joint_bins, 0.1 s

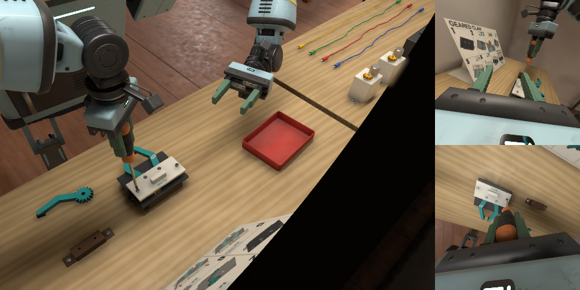R joints 144 9 -111 109 -66 67 49, 386 9 212, 0 0 -100, 65 -76 1, 29. L joints -17 114 -9 122 -127 -56 12, 396 261 198, 42 -91 0, -91 -42 -1, 60. Torso joints 422. Base. Camera 838 -115 688, -53 42 -74, 60 80 2

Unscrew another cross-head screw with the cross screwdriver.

132 124 123 126 134 124 166 0 128 128 128 128 128 128 128 140 128 128 128 128
